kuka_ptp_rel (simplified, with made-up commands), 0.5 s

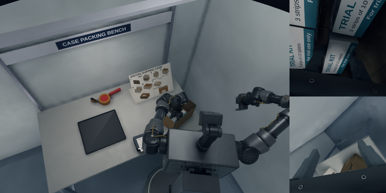R joints -44 136 28 121 -43 -5 65, 525 -371 372, 38 0 -93, -93 0 -38, 80. L joints 74 -7 -125 48 -67 23 -71, 491 68 65, -31 5 -95, -63 -76 17, 49. Torso joints 857. Base. Camera -330 277 1649, 55 4 -83, 10 -100 2

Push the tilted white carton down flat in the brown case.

R: PTP_REL {A1 0.00, A2 0.07, A3 0.03, A4 0.02, A5 -0.02, A6 0.00, A7 0.08}
L: PTP_REL {A1 0.01, A2 0.02, A3 0.00, A4 -0.03, A5 0.01, A6 0.05, A7 -0.05}
L: GRIP(64.0)
